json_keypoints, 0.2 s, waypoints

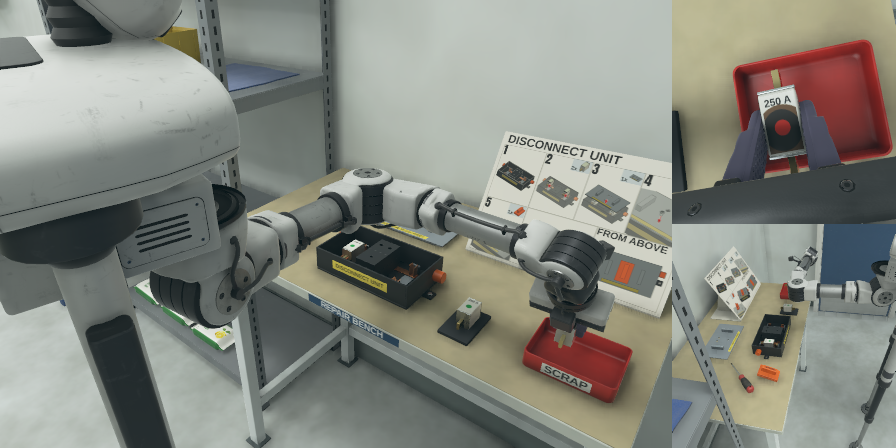R 778 -210 86, 48 16 -86, 32 -95 1, 28. Base. Camera 100 -541 649, 47 74 -48, 83 -55 -3
{"arm": {"points": [719.6, -229.3, 189.0, 770.2, -187.9, 85.6, 785.5, -232.9, 86.0]}, "base": [0.0, 0.0, 0.000]}

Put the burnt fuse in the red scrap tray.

{"arm": {"points": [722.0, -244.4, 186.6, 777.4, -216.4, 83.4, 783.8, -235.3, 83.6]}, "base": [-0.1, 0.0, 0.000]}
